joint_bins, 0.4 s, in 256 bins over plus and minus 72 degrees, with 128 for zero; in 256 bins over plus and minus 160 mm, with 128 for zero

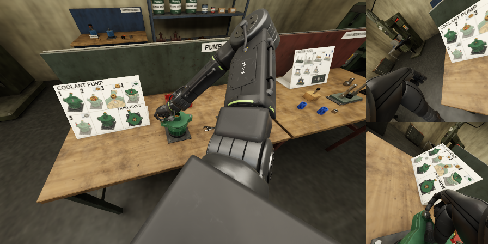R joints -24 119 -16 123 11 -17 102, 438 -372 118, 7 1 -100, 99 14 7, 9, tips 3 24 90, 17 54 93, 6 37 53, -8 35 47, -18 35 43. L joints 104 37 -91 105 68 -81 69, 559 103 305, 0 0 -100, -100 0 0, 81, tips 13 10 103, 18 -89 104, 3 -90 105, -11 -90 102, -24 -88 86. Torso joints 749. Base. Head -56 48. Camera 98 -66 598, 38 -56 -74, -83 -56 0

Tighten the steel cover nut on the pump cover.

116 124 141 103 108 184 104 57 140 126 128 126 129 128 128 127 134 128 127 131 129 127 132 128 128 128 128 128 128 128 255 128 128 128 128 128 128 128 128 128 128 128 128 128 128 128 128 128 128 128 128 128
